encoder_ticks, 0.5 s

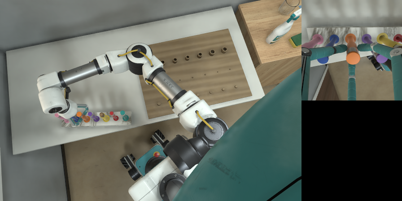R joints 84 4 -85 80 -98 96 52, 467 143 146, -1 -4 -100, -92 -40 3, 23, tips 0 -17 199, 16 10 200, -14 9 200. Torso joints 382. Base. Camera 91 1 1212, 20 -16 -97, -62 -79 0
3001,2093,1082,2957,929,3136,2638,23,0,-17,199,16,10,200,-14,9,200,382,0,0,2048

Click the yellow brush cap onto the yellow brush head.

3001,2093,1082,2957,928,3136,2639,42,0,-27,199,24,14,199,-23,14,199,382,0,0,2048
